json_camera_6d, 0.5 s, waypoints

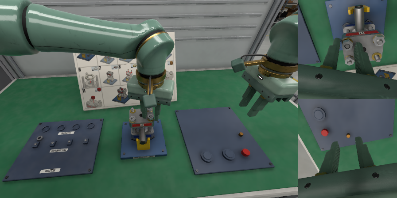R 294 25 404, 0 75 66, -8 -66 74, 30. L 6 48 414, 1 75 66, -96 -17 20, 26. Base. Camera 430, 0 -75 -67
{"right": {"position": [0.294, 0.025, 0.404], "rotation": [-0.997, 0.055, -0.063, -0.083, -0.663, 0.744], "gripper": 0.030}, "left": {"position": [0.006, 0.048, 0.414], "rotation": [-0.264, 0.641, -0.721, -0.964, -0.169, 0.203], "gripper": 0.026}, "base": [0.000, 0.000, 0.000]}

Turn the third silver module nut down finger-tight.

{"right": {"position": [0.294, 0.025, 0.404], "rotation": [-0.996, 0.055, -0.064, -0.085, -0.663, 0.744], "gripper": 0.030}, "left": {"position": [0.006, 0.049, 0.414], "rotation": [0.225, 0.646, -0.729, -0.974, 0.156, -0.163], "gripper": 0.026}, "base": [0.000, 0.000, 0.000]}
